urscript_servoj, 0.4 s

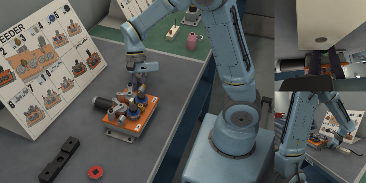R joints -9 16 -17 121 10 80 12, 409 54 15, -24 46 -85, -88 -47 0, 15. Torso joints 356. Camera 63 773 698, 33 -68 -66, -91 -41 -3
servoj([-0.1652, 0.2848, -0.2998, 2.1095, 0.1728, 1.3888, 0.2087])
rq_move(202)
set_torso([0.356])

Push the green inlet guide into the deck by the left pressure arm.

servoj([-0.1455, 0.2876, -0.3040, 2.0810, 0.1456, 1.4253, 0.1917])
rq_move(253)
